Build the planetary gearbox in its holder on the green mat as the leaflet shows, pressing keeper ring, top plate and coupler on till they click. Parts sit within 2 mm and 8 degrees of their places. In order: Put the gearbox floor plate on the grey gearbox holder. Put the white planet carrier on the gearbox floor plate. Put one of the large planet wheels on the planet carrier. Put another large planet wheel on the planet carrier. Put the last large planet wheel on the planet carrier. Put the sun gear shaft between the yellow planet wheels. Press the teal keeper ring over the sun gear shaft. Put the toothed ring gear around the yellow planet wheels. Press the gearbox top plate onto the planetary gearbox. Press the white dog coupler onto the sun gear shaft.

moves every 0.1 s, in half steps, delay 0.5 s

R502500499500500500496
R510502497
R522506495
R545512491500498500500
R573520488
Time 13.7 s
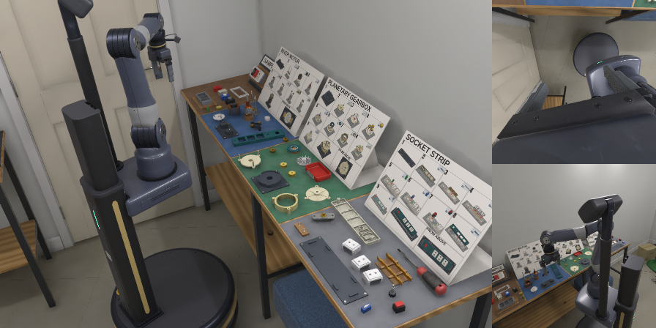C534 R395699710501600500564499423110e385631626

R598530483500496500500
R615536481
R624540473500496500500
R625544466502496499500
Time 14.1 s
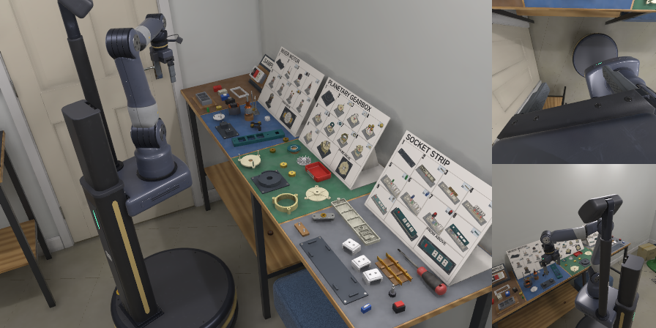C534 R398700709501600500564499423106e384631626

R616550455502496499500
R609554445501496497500
R603560435499496498500
R593564424499496498500
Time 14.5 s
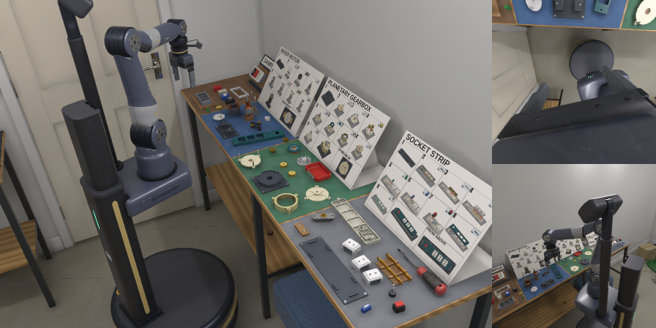C534 R420706705500600500566500425106e383631630

R581568415499496498500
R571570409500496496500
R562572405500496496500
R557574400499496498500
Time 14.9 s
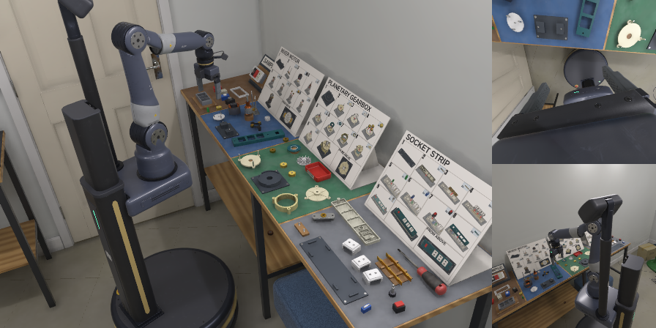C534 R445718695499600501569501427106e387631637

R554574402
R553576405499498498500
R543580420499496498500
R529584445
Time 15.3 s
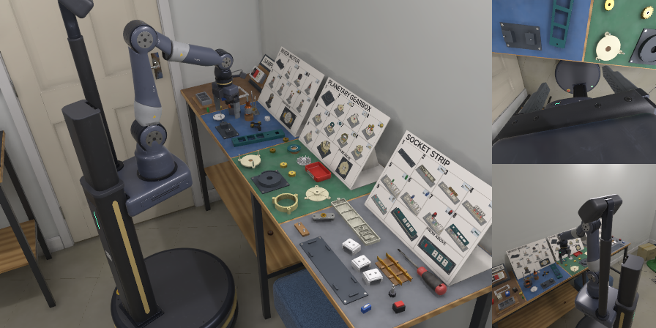C534 R461733676500600501571501429106e396631641

R516572471
R505550488
R500526496
R499510498
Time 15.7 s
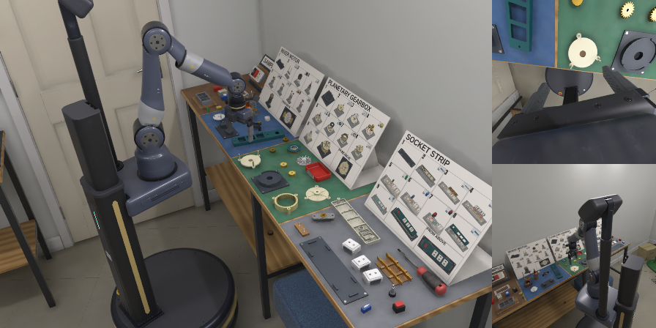C534 R472749655499600501572501431106e409634642

R500502500499500498500
hold
hold
hold
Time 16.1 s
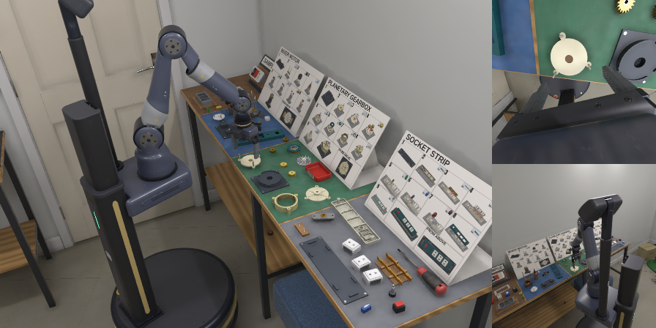C534 R475763650499600501573501432106e422638641

hold
hold
R498516505500506500500
R497534511500510500500
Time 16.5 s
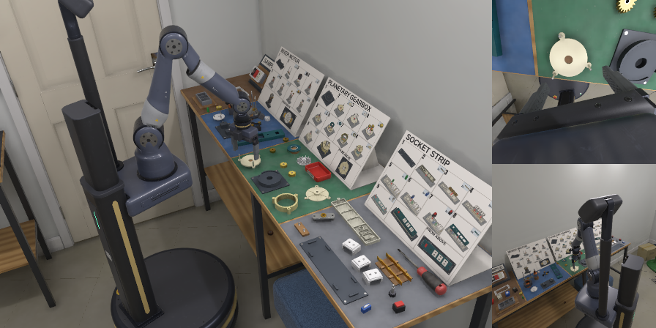C534 R475764650500600500573500432106e423639642

R498544508
R499540503500502500500
R500528500
R499512498
R497504499
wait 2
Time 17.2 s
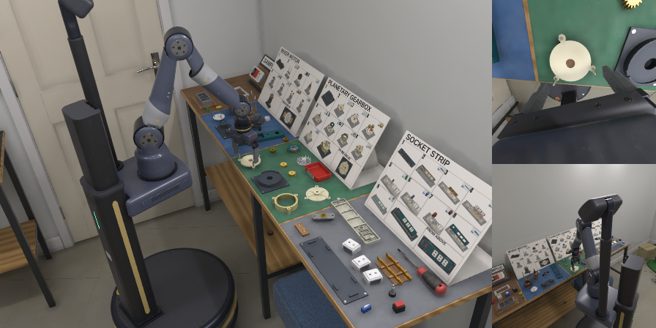C534 R475770651500600500570500429106e428641643

R500498500500500500460
R500498500500500500460
R499498498500500500460
R499500498500500500460
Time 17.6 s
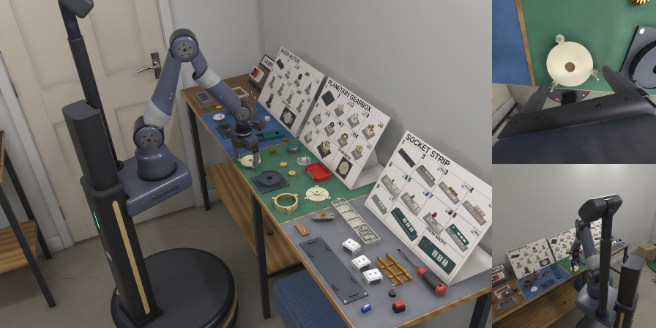C534 R475774652500600500570500429106e431643644

R499500498500500500460
R500500500500500500490
R500500500500500500490
R500500500500500500490
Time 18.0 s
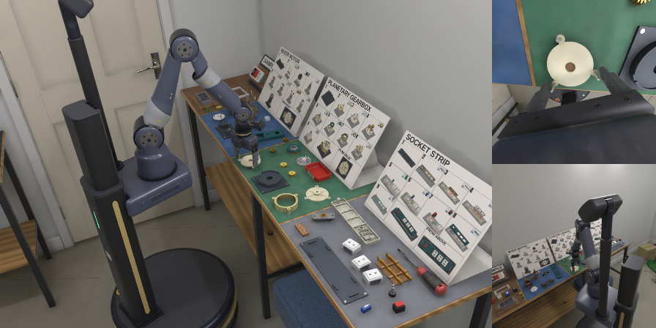C534 R475774652500600500570500429092e431643644

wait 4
R499488498
R502474495500502500500
R511464478500508500500
R521462459500514500500
R533474436500520500500
R544488417500526500500
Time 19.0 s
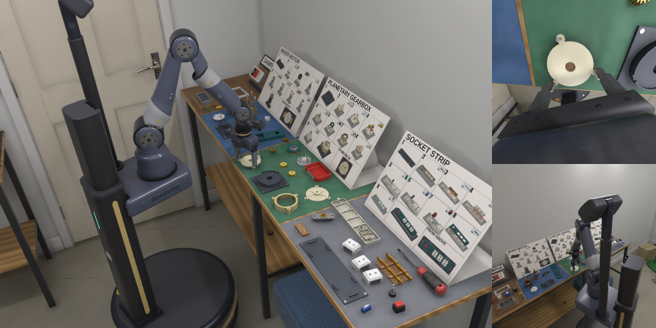C534 R475773652500600500570500429086e431643644

R549496407500530500500
R549496407500532500500
R543498420498528501500
R533500436497522499500
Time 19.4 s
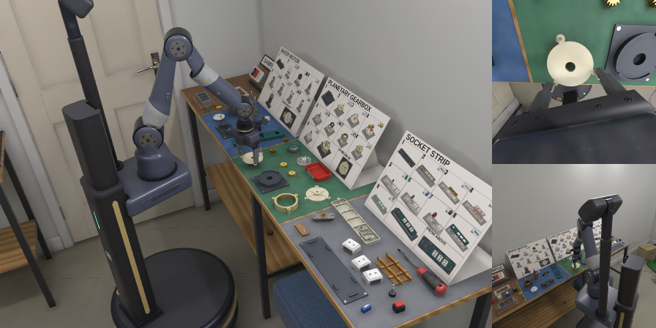C534 R478766645500600500564500423086e427641641

R520508462499512498500
R508514482499506498500
R503510494
hold
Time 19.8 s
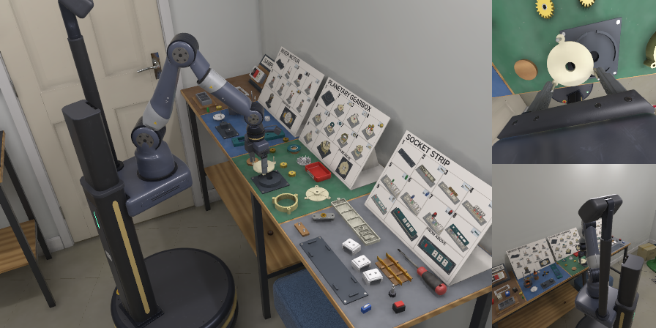C534 R488765625499600501545501411086e432643632

hold
hold
hold
hold
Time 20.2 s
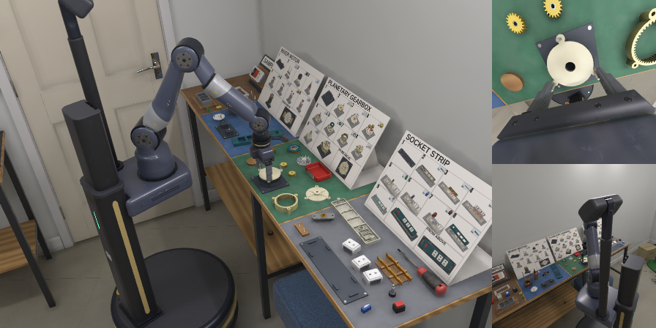C534 R492767618500600500538500407086e436646628

hold
R496506500
R495512498
R496512500
R498510501
R500510500
R499508498
R498504501
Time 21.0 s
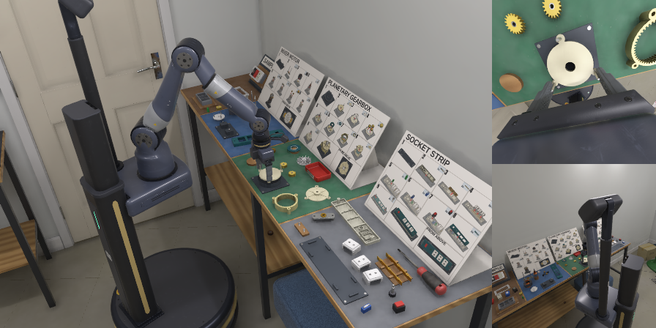C534 R492768618500600500538500407086e436646628

hold
hold
hold
R500502500500500500518
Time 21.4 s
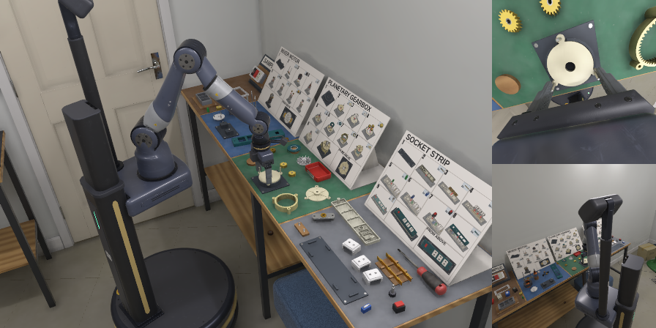C534 R492771618500600500538500407086e438647627

hold
hold
hold
hold
hold
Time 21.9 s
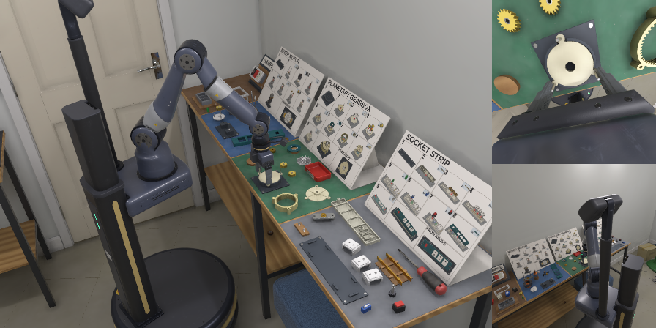C534 R492771618500600500538500407086e438647627

hold
hold
R498484501
R496468502
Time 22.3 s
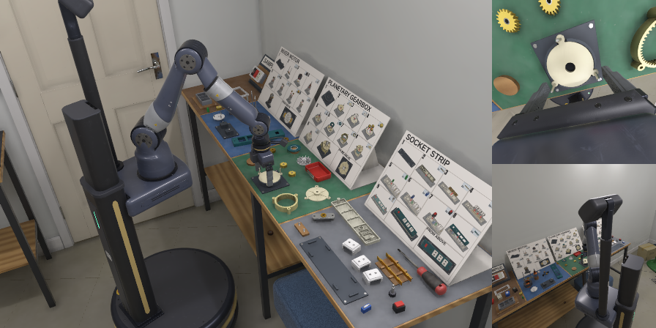C534 R492771618500600500538500407104e438648627

R493448513500502500500
R488436532501502502470
R477446558500504500500
R468466583500506500500
R461486603500508500500
R455498618501508502500
R452502624501508502500
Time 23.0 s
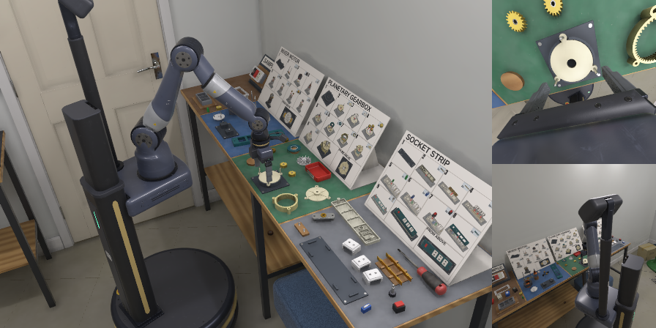C534 R491765619500600500537500407104e434645628

R452502622501508502500
R453502623503510501500
R453504623503510501500
R453504623502508499500
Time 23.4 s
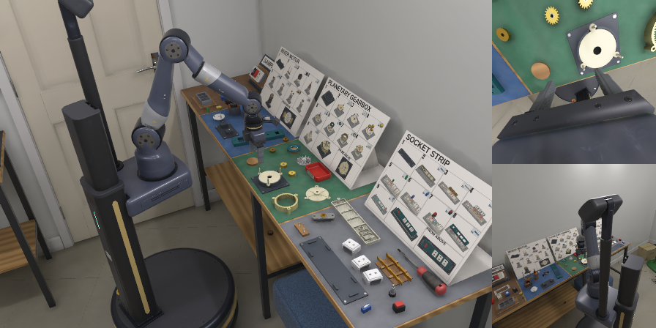C534 R485757636500600499533499406074e424639636

R454504625500508500500
R453504623501510502500
R453504623503510501500
R455502622503508501500
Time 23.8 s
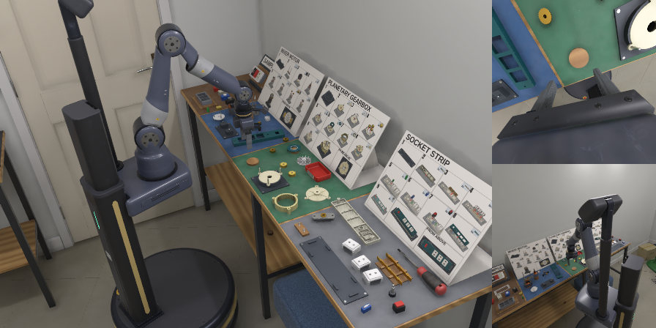C534 R475757663500600499527499404074e419638646

R453502623501508502500
R454502625501510502500
R453504623503510501500
R454504625503508501500
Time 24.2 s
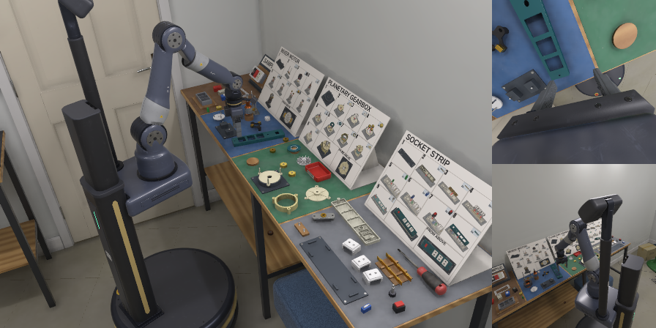C534 R466758691500600499520499402074e417639658

R455502622503508501500
R456502620501508502500
R461506608501508502500
R469518585503506501500
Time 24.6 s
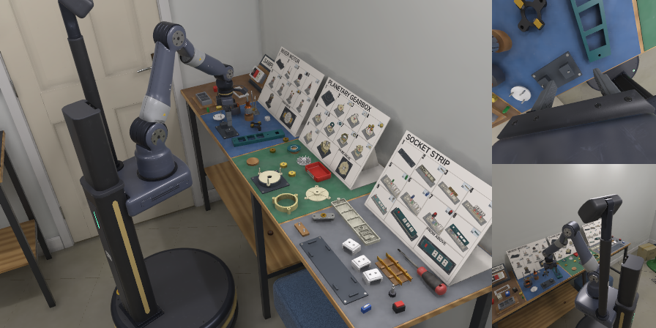C534 R456759717500600499513499401074e415643671

R480530554502504499500
R490534528
R497530511
R500516500
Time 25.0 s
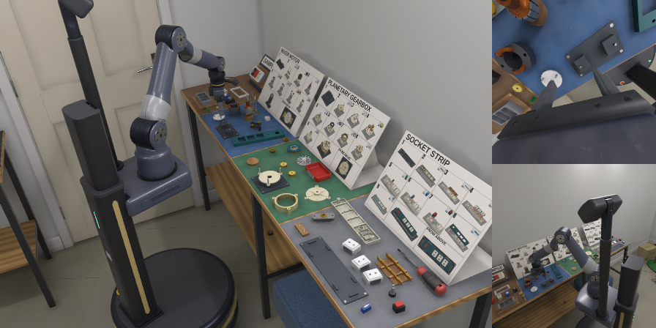C534 R446759744500600499507499400074e413650685

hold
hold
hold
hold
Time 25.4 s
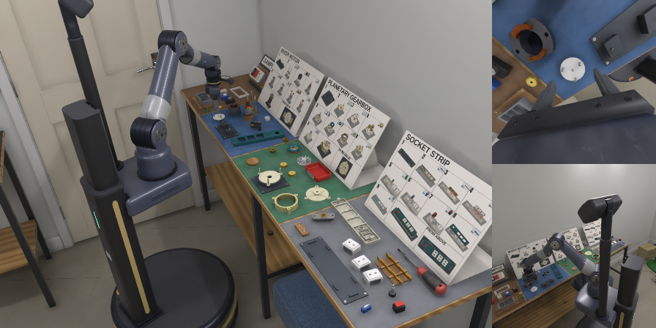C534 R441765758500600499504499400074e412658695

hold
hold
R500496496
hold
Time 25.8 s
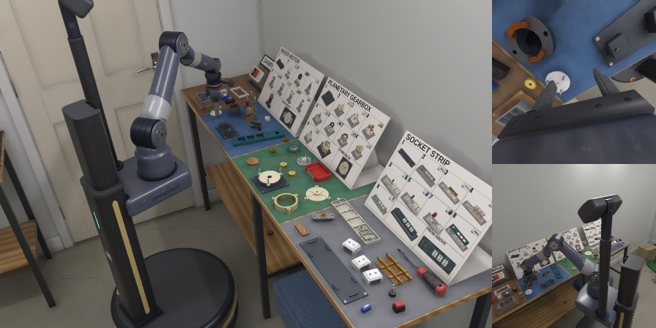C534 R441767759500600500504500400074e413659696

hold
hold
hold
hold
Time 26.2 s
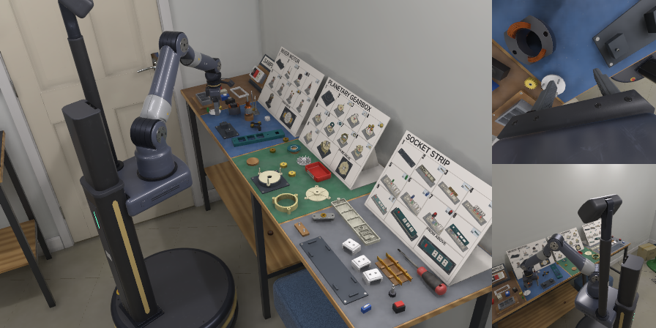C534 R441767759500600500504500400074e413659696

hold
R496500509
R491500525
R482498546
R476498561
R480500552
R487500534
R494496515
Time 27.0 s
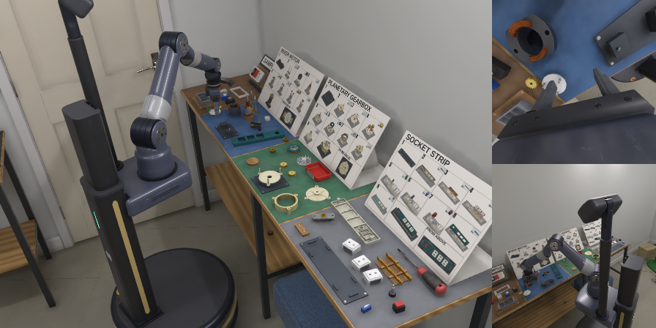C534 R441767760500600500504500400074e413659696

hold
hold
hold
hold
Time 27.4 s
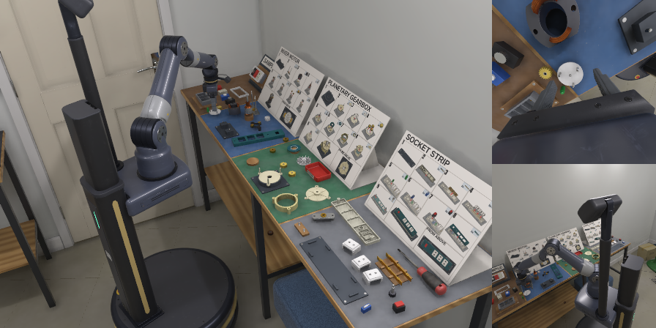C534 R437767771500600499504499400074e411665703

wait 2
R499500498500510500500
R500500500500524500500
R501502497500544500500
R501502497500560500500
R501502497500568500500
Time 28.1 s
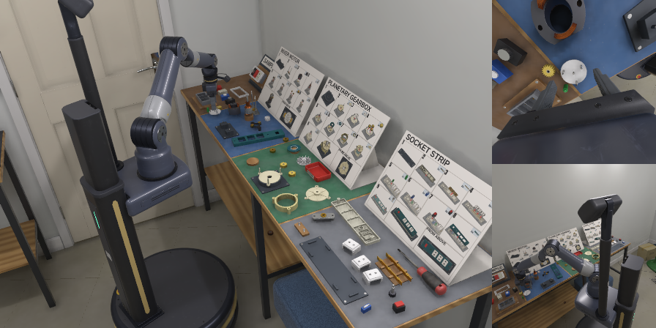C534 R436767773500600500504500400074e411666704

R501504497500572500500
R501506497500572500500
R499506498500570500500
R499508498500556500500
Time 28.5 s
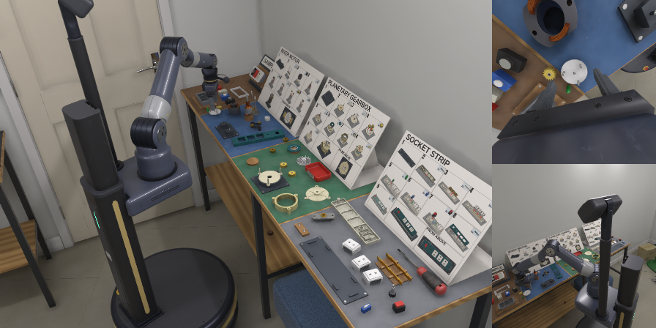C534 R436768773500600500485500401074e411667704

R501512497500542500500
R501520497500524500500
R500526496
R498520496
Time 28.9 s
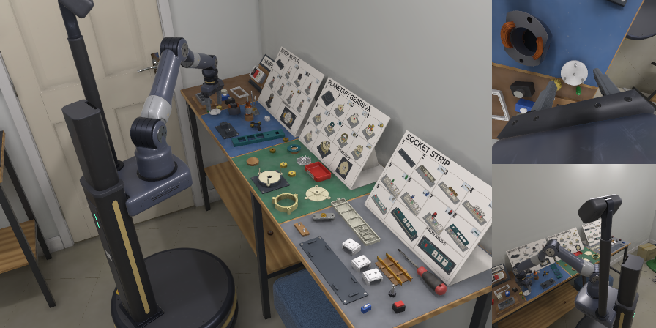C534 R437769773500600500437500423074e411667705

R499508498500498500460
R501502497500500500460
R501500497500500500460
R501498497500500500460
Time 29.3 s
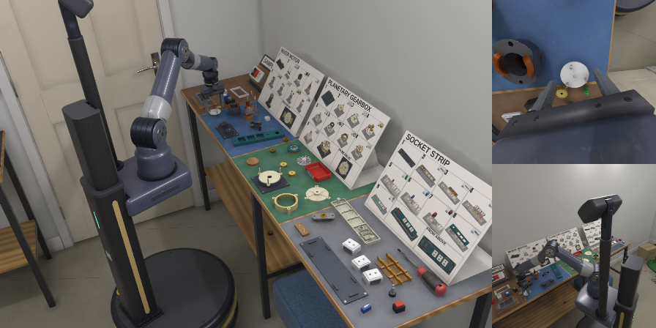C534 R437772773500600500415500447074e411669706

R499498498500500500490
R499498498501500502490
R499498498501500502490
R501498497
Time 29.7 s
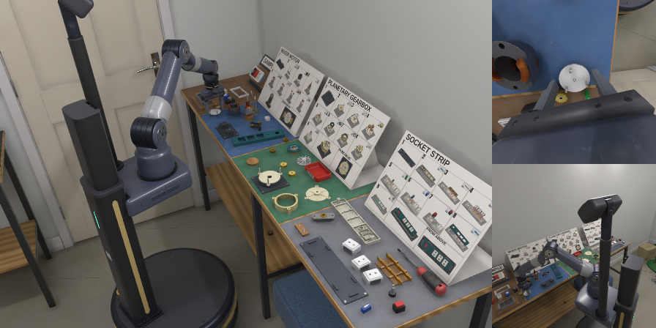C534 R436776773500600499415500447063e412671707

hold
hold
hold
hold
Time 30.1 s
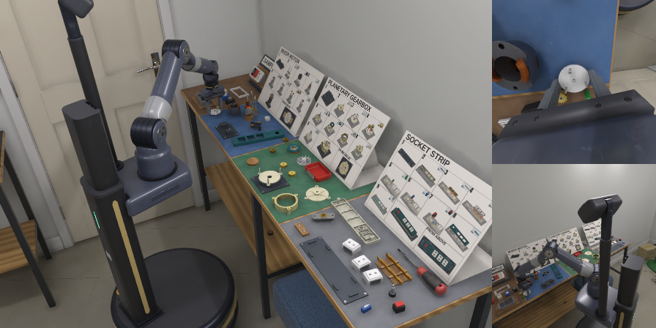C534 R436776773500600499415499447056e412671707

R500484496
R501468493
R506450481502502499500
R515442465502504499500
R526452436500508500500
R537470409498512501500
R544484392500514500500
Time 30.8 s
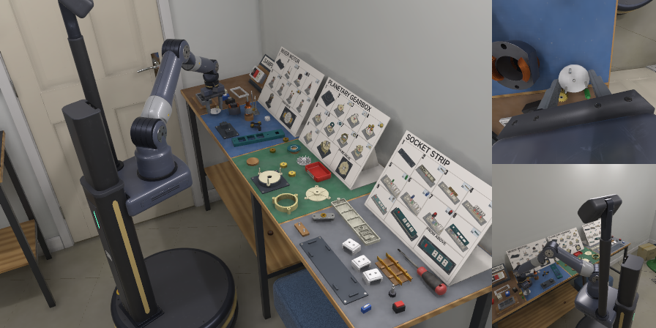C534 R436773773499600500415499447056e412670706

R548492380499514498500
R550494375497516499500
R549494377498516501500
R549496377500516500500
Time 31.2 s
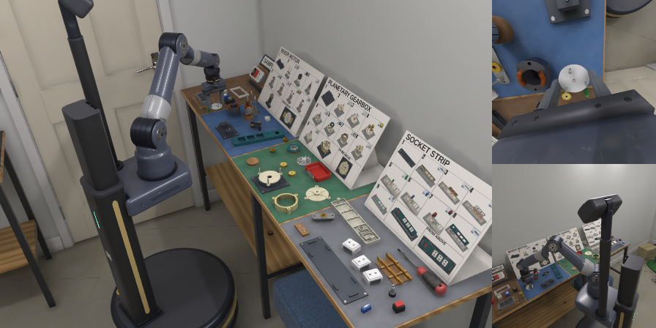C534 R441764763500600500413500451056e412661698

R549496377499516498500
R549496377499516498500
R551496376499516498500
R551494376500516500500
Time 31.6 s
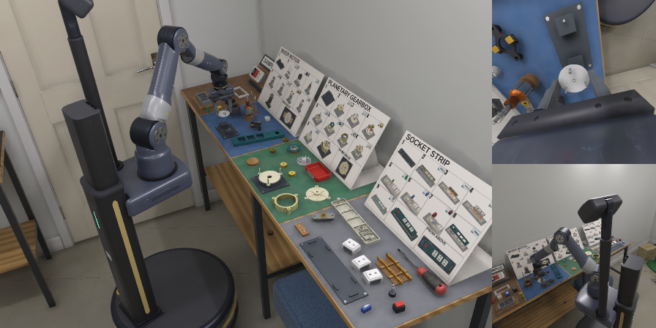C534 R451762737500600500408500462056e415650684

R551494376498516501500
R551496376497516499500
R552496378499516498500
R552496378499516498500
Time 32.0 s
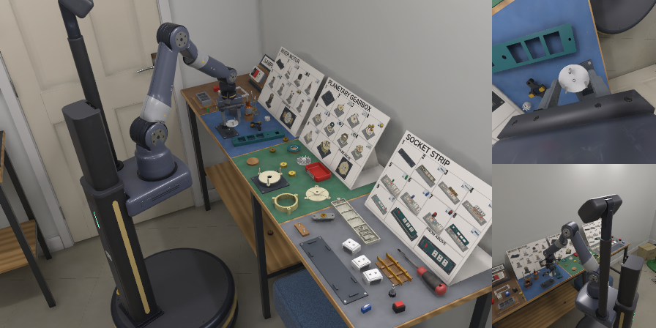C534 R461761710500600501404500473056e418644670

R552496378497514499500
R551496376497514499500
R550496379498516501500
R551496376500516500500
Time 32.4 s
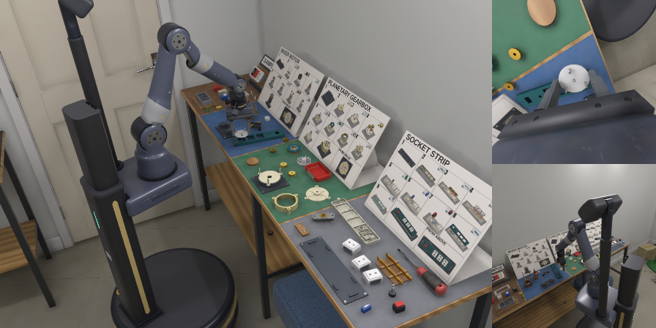C534 R472760683500600500401500485056e421640657

R552496378499516498500
R551496381497516499500
R547498394497514499500
R536512419499510498500
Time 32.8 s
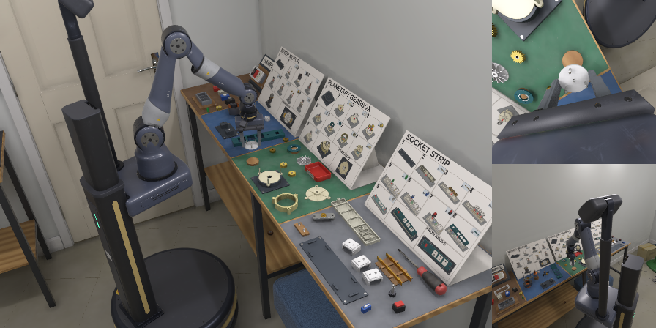C534 R482760657500600500400500496056e425640646

R526528443500506500500
R515532469498504501500
R505530488
R501518497499500498500
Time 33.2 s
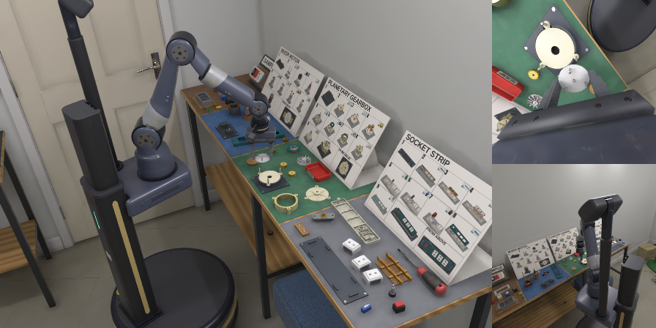C534 R493759631500600500400500509056e430642635

R500504500
hold
hold
hold
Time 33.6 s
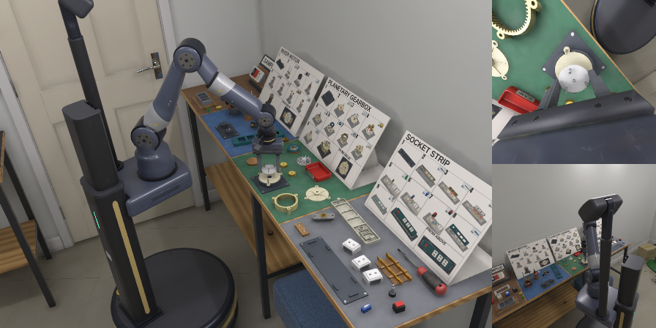C534 R497765620499600500401499513056e437647629

hold
R498500501
R497500504
hold
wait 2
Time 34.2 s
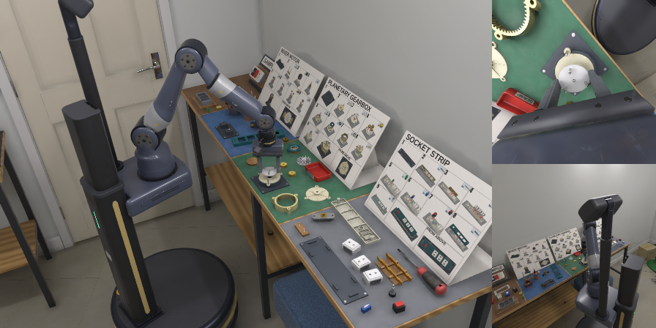C534 R497766620500600500401500513056e438648628

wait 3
R499506498
R498514496500502500500
R498516496
R499514498
R498516501
R498518501
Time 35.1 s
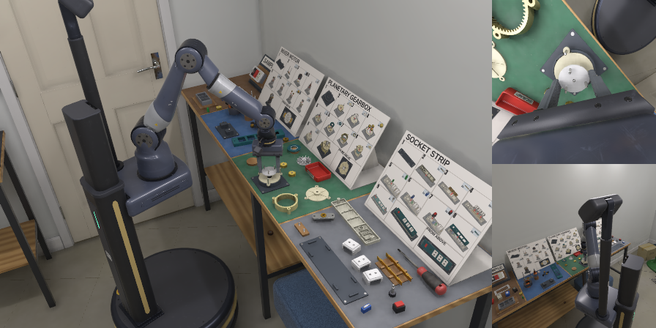C534 R497766620500600500401500513056e438647629

R498512501
hold
hold
R499500498500500500514
